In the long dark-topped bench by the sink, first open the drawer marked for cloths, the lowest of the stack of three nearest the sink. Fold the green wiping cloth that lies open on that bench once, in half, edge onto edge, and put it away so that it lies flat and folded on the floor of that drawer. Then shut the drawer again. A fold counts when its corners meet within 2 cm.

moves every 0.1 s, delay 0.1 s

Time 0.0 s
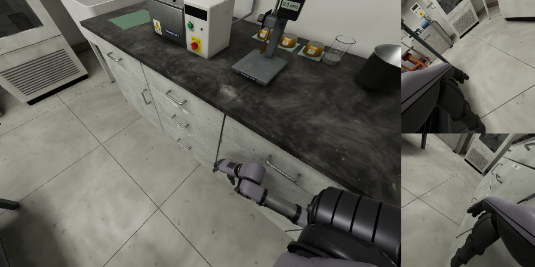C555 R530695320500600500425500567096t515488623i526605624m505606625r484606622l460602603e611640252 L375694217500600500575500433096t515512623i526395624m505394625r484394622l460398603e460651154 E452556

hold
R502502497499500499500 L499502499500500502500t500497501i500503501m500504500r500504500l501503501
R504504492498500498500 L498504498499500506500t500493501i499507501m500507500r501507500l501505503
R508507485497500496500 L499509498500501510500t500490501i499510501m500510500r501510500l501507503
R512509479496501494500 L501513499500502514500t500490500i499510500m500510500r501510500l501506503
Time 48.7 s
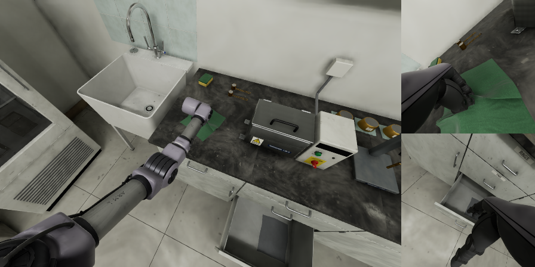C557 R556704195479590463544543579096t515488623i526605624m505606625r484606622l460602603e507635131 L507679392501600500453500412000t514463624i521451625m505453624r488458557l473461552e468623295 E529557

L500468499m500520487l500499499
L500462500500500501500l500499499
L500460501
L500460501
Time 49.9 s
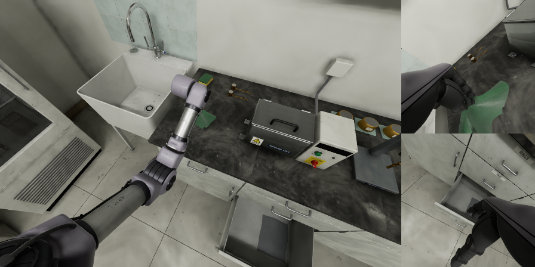C557 R556704195479590463544543579096t515488623i526605624m505606625r484606622l460602603e507635131 L501642382499600502453501412000t514463624i521451625m505453625r488457556l472460551e466630290 E529557

L475502454
L474501455
L474501455
L475501456500501501500
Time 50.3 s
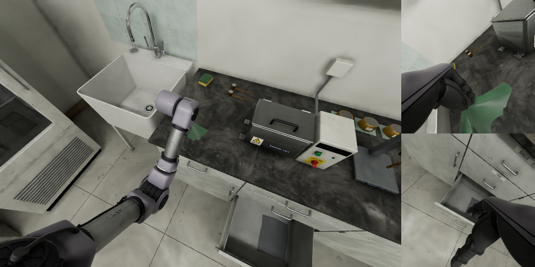C557 R556704195479590463544543579096t515488623i526605624m505606625r484606622l460602603e507635131 L489642360498600503453501412000t514463624i521451625m505453625r488457556l472460551e458642277 E529557

L475502455
L475503455
L476508455498500502500
L478515457496500503500
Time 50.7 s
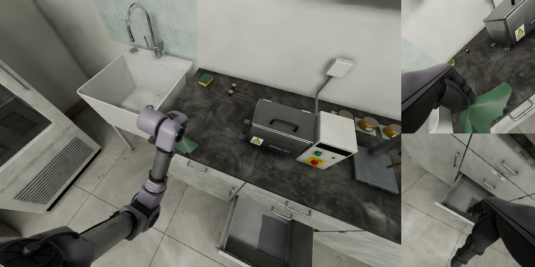C557 R556704195479590463544543579096t515488623i526605624m505606625r484606622l460602603e507635131 L480642344498600504452502412000t514463624i521451625m505453625r488457556l472460551e450650265 E529557

L481523460494500503500
L482530463492501503500
L484534465491501503500
L485536467491500504500
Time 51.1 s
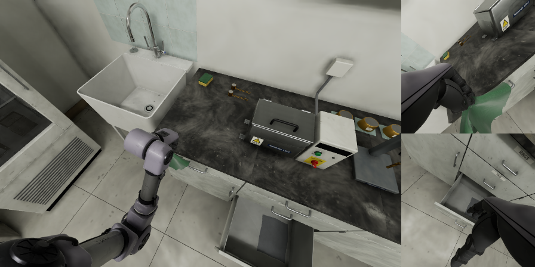C557 R556704195479590463544543579096t515488623i526605624m505606625r484606622l460602603e507635131 L470650325494600497452494413000t514462624i521451625m505453625r488457556l472460551e443655250 E529557

L486536468491500504500
L486535468492500503500
L484536468493500503500
L484536469495500502500
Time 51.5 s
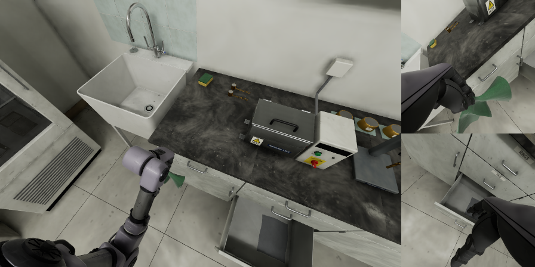C557 R556704195479590463544543579096t515488623i526605624m505606625r484606622l460602603e507635131 L463665310489598484452481414000t514462624i521451625m505453625r488457556l472460551e435656234 E529557

L484537469496500502500
L483537469497500502500
L483537469498500501500
L483535470498501501500
